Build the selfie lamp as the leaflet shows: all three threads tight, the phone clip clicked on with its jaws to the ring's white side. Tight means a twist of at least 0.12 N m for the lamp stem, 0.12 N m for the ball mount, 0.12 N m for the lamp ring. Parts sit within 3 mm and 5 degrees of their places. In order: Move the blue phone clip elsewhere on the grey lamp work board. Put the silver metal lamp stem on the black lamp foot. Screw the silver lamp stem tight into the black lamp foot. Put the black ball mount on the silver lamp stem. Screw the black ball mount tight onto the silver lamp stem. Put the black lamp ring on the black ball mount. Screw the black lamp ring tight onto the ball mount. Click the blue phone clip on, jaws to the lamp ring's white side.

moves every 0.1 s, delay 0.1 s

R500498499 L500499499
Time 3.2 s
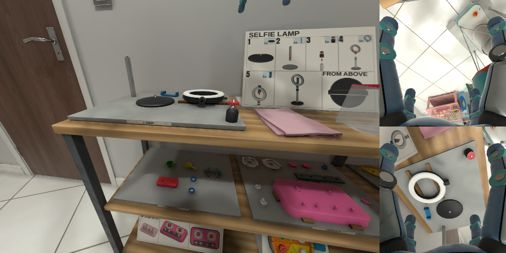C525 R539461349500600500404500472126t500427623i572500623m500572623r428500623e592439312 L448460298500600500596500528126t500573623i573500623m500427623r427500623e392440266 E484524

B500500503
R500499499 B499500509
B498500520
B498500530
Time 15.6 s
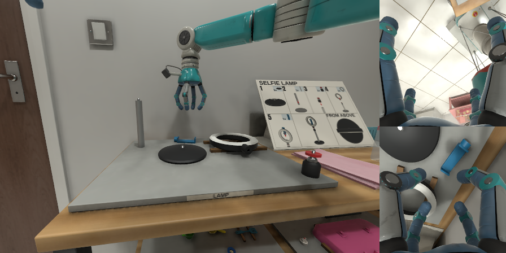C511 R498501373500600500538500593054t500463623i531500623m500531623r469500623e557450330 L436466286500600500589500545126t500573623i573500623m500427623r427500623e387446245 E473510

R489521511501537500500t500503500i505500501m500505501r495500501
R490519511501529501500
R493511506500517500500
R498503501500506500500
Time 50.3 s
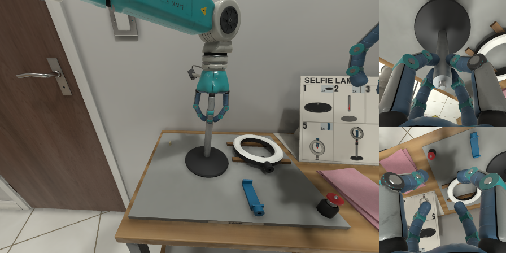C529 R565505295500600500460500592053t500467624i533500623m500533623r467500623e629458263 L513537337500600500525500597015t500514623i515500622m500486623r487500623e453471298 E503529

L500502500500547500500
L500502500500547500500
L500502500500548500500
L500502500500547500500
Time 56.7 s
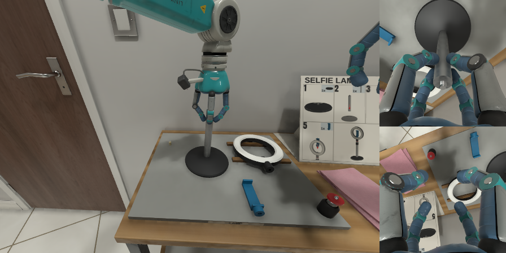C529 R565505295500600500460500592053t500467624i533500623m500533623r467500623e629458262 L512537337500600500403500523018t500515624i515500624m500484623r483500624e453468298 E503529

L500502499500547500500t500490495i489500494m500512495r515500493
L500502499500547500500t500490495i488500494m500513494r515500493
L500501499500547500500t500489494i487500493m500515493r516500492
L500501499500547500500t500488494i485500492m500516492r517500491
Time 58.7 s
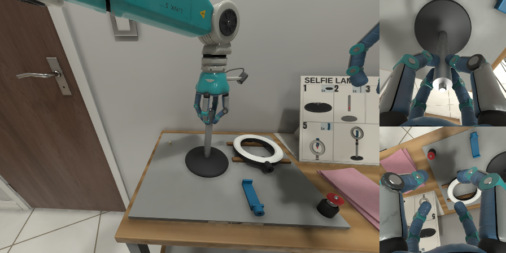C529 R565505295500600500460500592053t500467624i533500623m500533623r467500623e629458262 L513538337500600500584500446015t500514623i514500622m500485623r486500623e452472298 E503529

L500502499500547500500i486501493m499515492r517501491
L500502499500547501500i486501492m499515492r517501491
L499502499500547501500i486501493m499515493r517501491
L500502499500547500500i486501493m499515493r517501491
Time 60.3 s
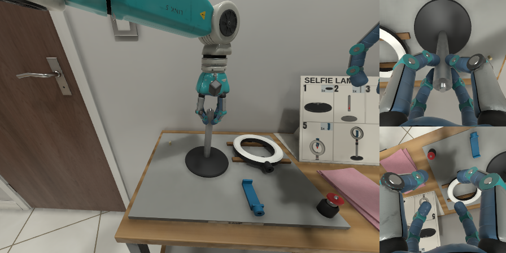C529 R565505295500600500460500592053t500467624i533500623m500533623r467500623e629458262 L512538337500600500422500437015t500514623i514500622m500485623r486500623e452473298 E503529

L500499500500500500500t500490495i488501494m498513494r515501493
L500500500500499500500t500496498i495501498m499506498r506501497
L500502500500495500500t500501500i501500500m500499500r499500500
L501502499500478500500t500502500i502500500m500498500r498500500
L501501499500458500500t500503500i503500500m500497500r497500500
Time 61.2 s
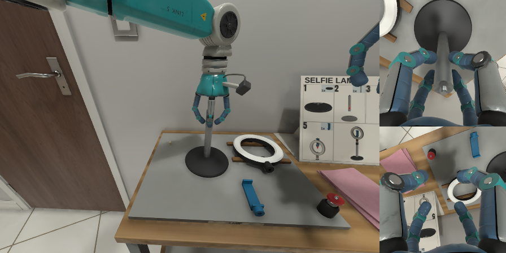C529 R565505295500600500460500592053t500467624i533500623m500533623r467500623e629458262 L513539337500600500494500400027t500520623i520500623m500480623r480500623e453473298 E503529

L500497499500443500500
L500498499500444500500
L500497499500444500500
L500497500501443500500
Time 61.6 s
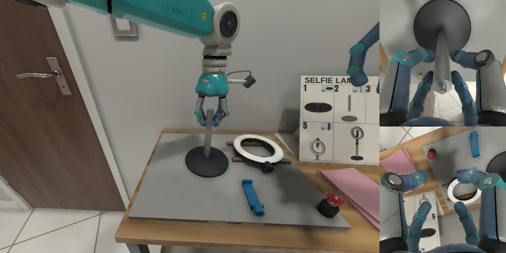C529 R565505295500600500460500592053t500467624i533500623m500533623r467500623e629458262 L513538337500600500570500429031t500522623i521500623m500478623r478500623e453472298 E503529

L500497500501444500500
L500497499500443500500
L500497499500444500500
L500498499500444500500
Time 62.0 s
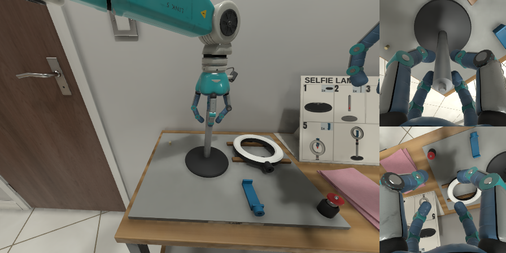C529 R565505295500600500460500592053t500467624i533500623m500533623r467500623e629458262 L513538337500600500600500504031t500522623i522500623m500478623r478500623e453472298 E503529

L500499499500444500500
L500498499500443500500
L500497499500444500500
L500497500500444500500
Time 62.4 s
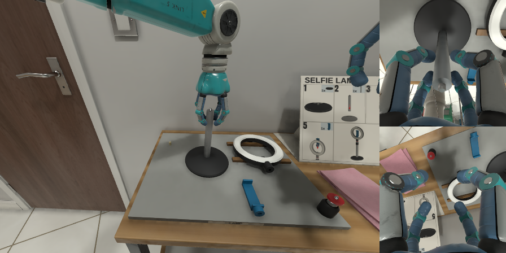C529 R565505295500600500460500592053t500467624i533500623m500533623r467500623e629458262 L513538337500600500564500577031t500522623i522500623m500478623r478500623e453471298 E503529

L500498500501444500500
L500498499501443500500
L500497498500444500500
L500497498500443500500
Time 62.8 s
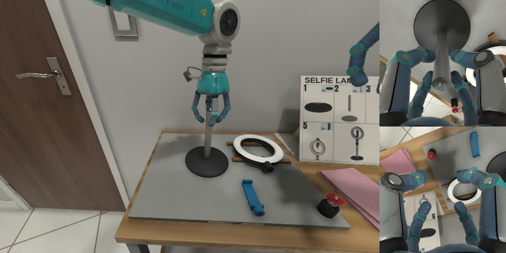C529 R565505295500600500460500592053t500467624i533500623m500533623r467500623e629458262 L513537337500600500486500599031t500522623i522500623m500478623r478500623e453470298 E503529

L500498498500444500500
L500498499500444500500
L500497499500444500500
L500497499500444500500
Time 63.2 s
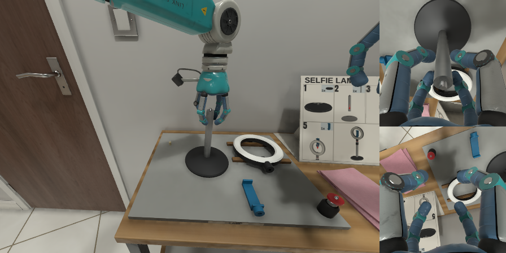C529 R565505295500600500460500592053t500467624i533500623m500533623r467500623e629458262 L513537337500600500424500565031t500522623i522500623m500478623r478500623e453469298 E503529

L500497499500443500500
L500498499500445500500
L500498499500463500500
L500498499500484500500
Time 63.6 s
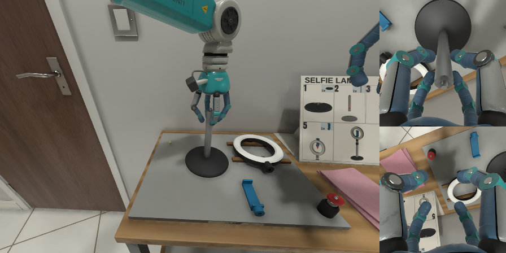C529 R565505295500600500460500592053t500467624i533500623m500533623r467500623e629458262 L513537337500600500402500481031t500522623i522500623m500478623r478500623e454468298 E503529

hold
hold
Lt500497500i499500500m500502500r503500500
L500498499500502500500t500495500i496500500m500505500r505500500
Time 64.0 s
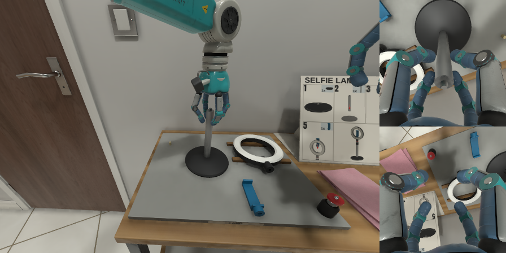C529 R565505295500600500460500592053t500467624i533500623m500533623r467500623e629458262 L513537337500600500403500474031t500522623i522500623m500478623r478500623e454468298 E503529

L500498499500503500500t500495500r505500500
L500498499500506500500t500495500i496500500m500505500r506500500
L500499499500511500500t500495500i496500500m500505500r506500500
L500499499500524500500i496500501m500505500r501500500
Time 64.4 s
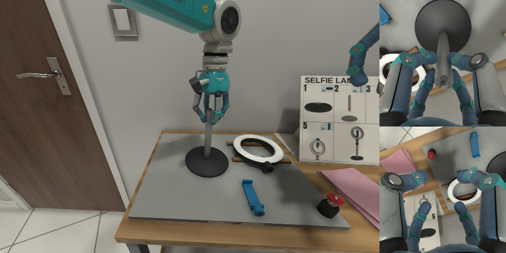C529 R565505295500600500460500592053t500467624i533500623m500533623r467500623e629458262 L513537337500600500402500481020t500516624i518500623m500483623r483500624e454468298 E503529

L500500499500538499500t500500499i496500500m500505500r500500499
L500501499500545499500i495500500m500500499
L500502499500547500500t500496499i498500499m500503499r504500499
L500501500501547500500t500491497i493500496m500509496r510500496
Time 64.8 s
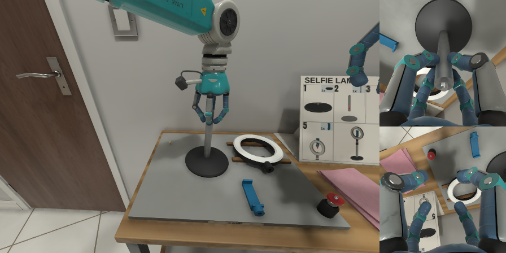C529 R565505295500600500460500592053t500467624i533500623m500533623r467500623e629458262 L513538337500600500407500536019t500517623i514500624m500485624r483500623e453469298 E503529

L500500500500546500500t500489496i489500494m500513494r515500494
L500500499500547500500t500489494i487500493m500513493r514500493
L501501499500547500500t500488494i486500492m500514492r515500492
L500501499500547500500t500487494i484500492m500516492r516500492
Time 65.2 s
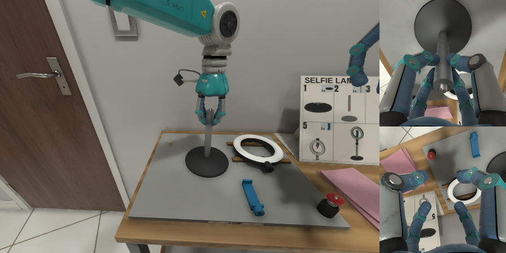C529 R565505295500600500460500592053t500467624i533500623m500533623r467500623e629458262 L513538337500600500451500587015t500515623i514500623m500487623r485500623e453470298 E503529

L500501499500548500500i484500491m500516491
L501501499500548500500
L501502499500547500500t500487493
L501502499500547500500
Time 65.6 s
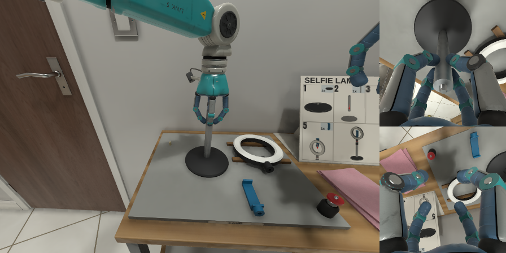C529 R565505295500600500460500592053t500467624i533500623m500533623r467500623e629458262 L513538337500600500519500598015t500515624i514500623m500487623r485500623e453471298 E503529

L501501499500547500500
L501501499500547500500
L501502499500547500500
L501502499500548500500
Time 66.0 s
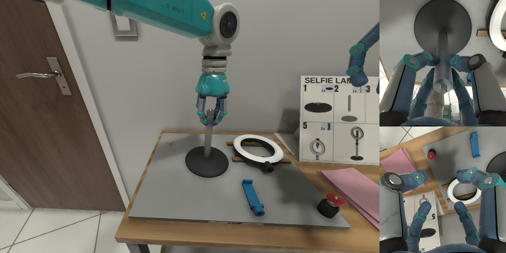C529 R565505295500600500460500592053t500467624i533500623m500533623r467500623e629458262 L513538337500600500571500570015t500514623i514500623m500486623r485500623e453471298 E503529

L501502499500548500500
L501502498500547500500
L501502498500547500500
L501502498500547500500
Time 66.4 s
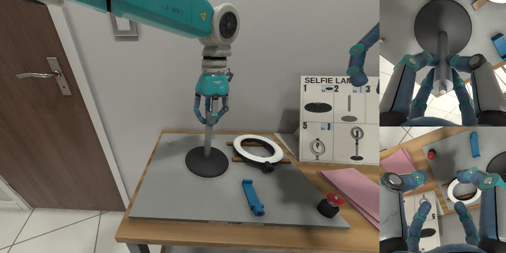C529 R565505295500600500460500592053t500467624i533500623m500533623r467500623e629458262 L513539337500600500600500499015t500514623i514500623m500486623r485500623e453472298 E503529

L501502498500547500500
L501501498499548500500
L501502498499547501500
L501502498500547500500
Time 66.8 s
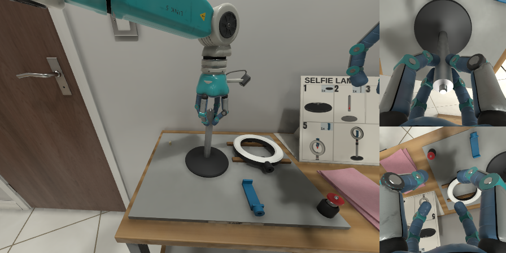C529 R565505295500600500460500592053t500467624i533500623m500533623r467500623e629458262 L513539337500600500576500435015t500514623i514500623m500486623r485500623e453472298 E503529

L501502498500547500500
L501502498500547500500
L501501498500547500500
L500502498500548500500
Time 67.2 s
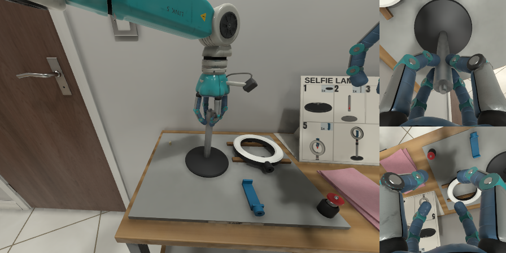C529 R565505295500600500460500592053t500467624i533500623m500533623r467500623e629458262 L513539337500600500525500403015t500514623i514500622m500486623r485500623e453473298 E503529

L500502498500548500500
L500501498500547500500
L500502499500544501500
L500502499500542501500
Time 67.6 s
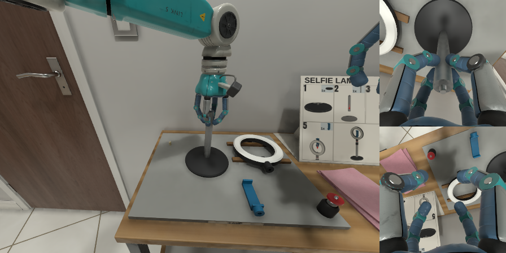C529 R565505295500600500460500592053t500467624i533500623m500533623r467500623e629458262 L513539337500600501457501410015t500514623i514500622m500486623r485500623e452473298 E503529

L500502498499530500500
L500502499499513500500
L500502499500503500500
hold
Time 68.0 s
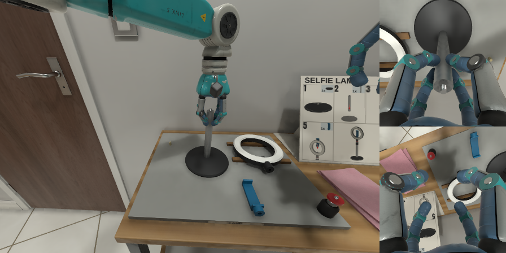C529 R565505295500600500460500592053t500467624i533500623m500533623r467500623e629458262 L513539337500600500423500436015t500514623i514500622m500487623r485500623e453473298 E503529

Lt500488494i485501492m500515492r516501492
Lt500494498i493500497m500508497r508500497
L499501499499497500500t500501500i500500501m500500501r500500501
L499501499500482500500t500502500i502500500m500498500r498500500
L499501499500460500500t500503499i503500499m500497499r497500499
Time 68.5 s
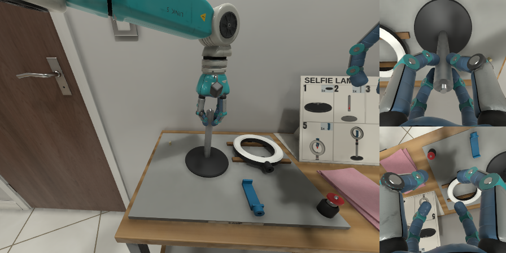C529 R565505295500600500460500592053t500467624i533500623m500533623r467500623e629458262 L513539337500600500424500435016t500515624i515500623m500486623r485500624e453473298 E503529

L499500500500446500500t500503499i504500499m500497499r496500499
L500498500500441500500t500505500i506500500m500494500r494500500
L501497499500441500500i506500500
L500497499500442500500i503500500r497500500
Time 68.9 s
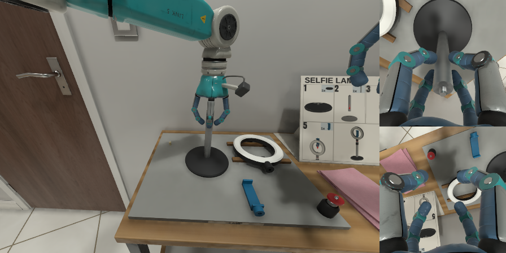C529 R565505295500600500460500592053t500467624i533500623m500533623r467500623e629458262 L513539337500600500494500400026t500520623i520500623m500481623r479500623e453473298 E503529

L500497499500442500500i501500501r499500500
L500496499501441500500
L500496499501441500500
L499496499500441500500
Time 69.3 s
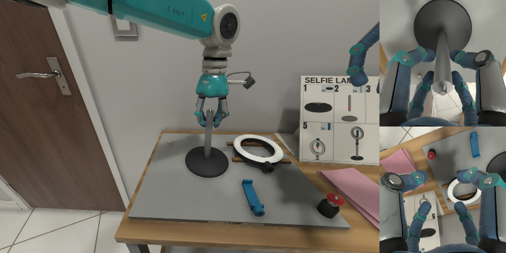C529 R565505295500600500460500592053t500467624i533500623m500533623r467500623e629458262 L513539337500600500573500431031t500522623i522500623m500478623r478500623e453473298 E503529

L499497499500442500500
L500498499500441500500
L500498499500441500500
L500498499500441500500
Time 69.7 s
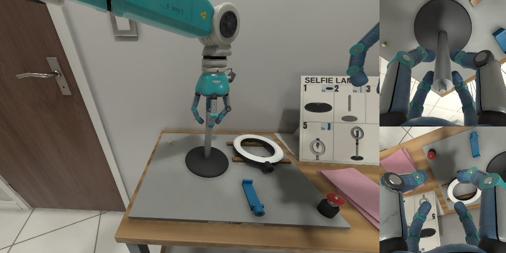C529 R565505295500600500460500592053t500467624i533500623m500533623r467500623e629458262 L513538337500600500600500500031t500522623i522500623m500478623r478500623e453472298 E503529

L500498499500441500500
L500497499500441500500
L500497499501441500500
L500497499501442500500
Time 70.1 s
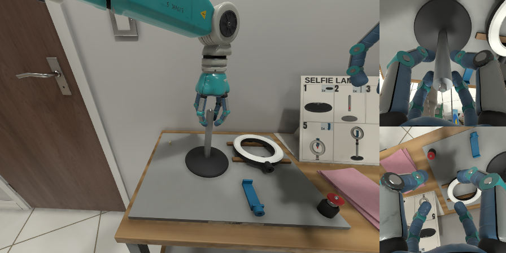C529 R565505295500600500460500592053t500467624i533500623m500533623r467500623e629458262 L513538337500600500556500583031t500522623i522500623m500478623r478500623e453471298 E503529

L500497499500442500500
L500497499500441500500
L500498499500441500500
L499497499500442500500
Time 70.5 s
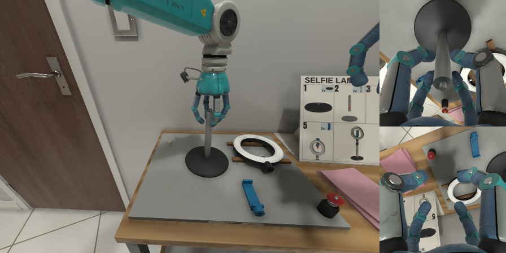C529 R565505295500600500460500592053t500467624i533500623m500533623r467500623e629458262 L513538337500600500473500596031t500522623i522500623m500478623r478500623e453470298 E503529

L499497499500457500500
L500498499500479500500
hold
L500498499
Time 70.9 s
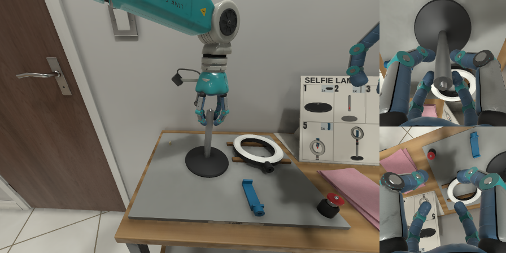C529 R565505295500600500460500592053t500467624i533500623m500533623r467500623e629458262 L512538337500600500429500571031t500522623i522500623m500478623r478500623e453469298 E503529

Lt500498500i498500500m500501500r501500500
L500498499500501500500t500494500i494500500m500505500r505500500
L500498499500502500500
L500498499500506500500t500494500i494500500m500505500r505500500
L500498499500510500500t500494500i494500500m500506500r505500500
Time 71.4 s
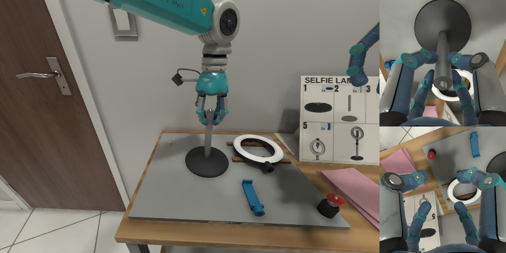C529 R565505295500600500460500592053t500467624i533500623m500533623r467500623e629458262 L512538337500600500431500573022t500517624i517500624m500482623r482500623e453469298 E503529

L500498499500521500500t500498500i494500500m500506500r505500500
L500499499500535500500t500500499i498500499m500501499r506500499
L500500499500544500500t500494497i493500496m500506496r506500497
L500501499500547500500t500489495i487500493m500512494r511500494
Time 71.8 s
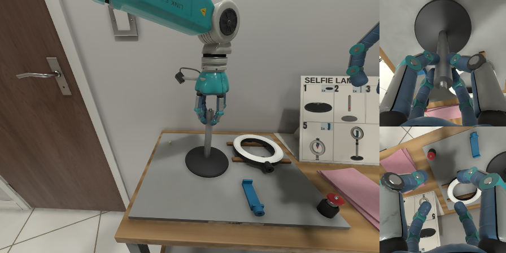C529 R565505295500600500460500592053t500467624i533500623m500533623r467500623e629458262 L512538337500600500464500593018t500516624i515500624m500484624r484500624e453469298 E503529

L500501499500548500500t500489495i486500493m500513494r512500493
L500501498500547500500t500489495i486500493m500514494r513500493
L500501498500547500500t500488494i485500492m500515492r515500492
L500502498500547500500t500487494i483500491m500516492r516500492
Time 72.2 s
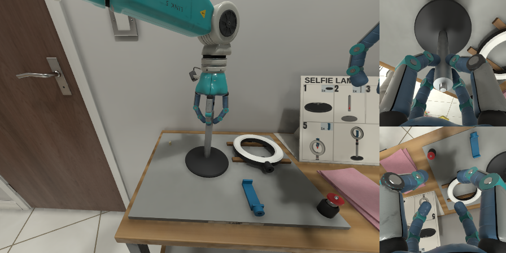C529 R565505295500600500460500592053t500467624i533500623m500533623r467500623e629458262 L512538337500600500532500595016t500514623i513500623m500485623r485500623e453470298 E503529

L500502498500547500500
L500501498500547500500
L500502498500547500500
L500502498500548500500
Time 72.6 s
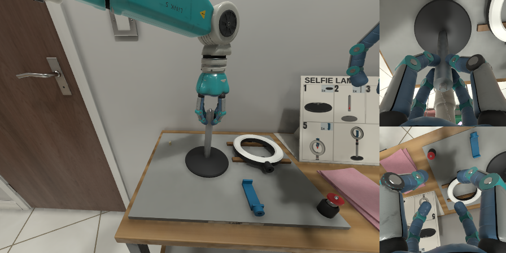C529 R565505295500600500460500592053t500467624i533500623m500533623r467500623e629458262 L512538337500600500585500552015t500514624i513500623m500485623r485500623e453471298 E503529

L500502498500542501500
L499502498499534501500
L499502498499529500500
L499502498500527500500
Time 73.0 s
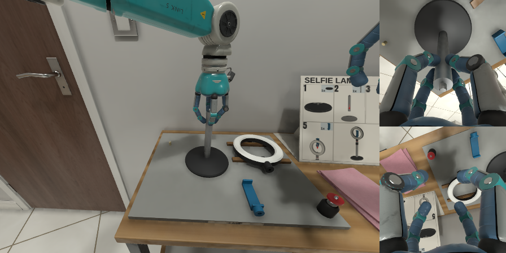C529 R565505295500600500460500592053t500467624i533500623m500533623r467500623e629458262 L513538337500600500600500497015t500514624i513500623m500485623r485500623e453472298 E503529

L499502498500527500500
L499502498500527501500
L499502498500527501500
L499502498500527500500
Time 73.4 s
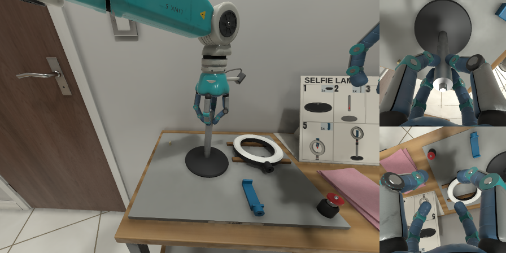C529 R565505295500600500460500592053t500467624i533500623m500533623r467500623e629458262 L513538337500600501591500458015t500514624i513500623m500485623r485500623e452472298 E503529

L499502498499527500500
L499503498499526501500
L499502498500526501500
L499502498500527500500
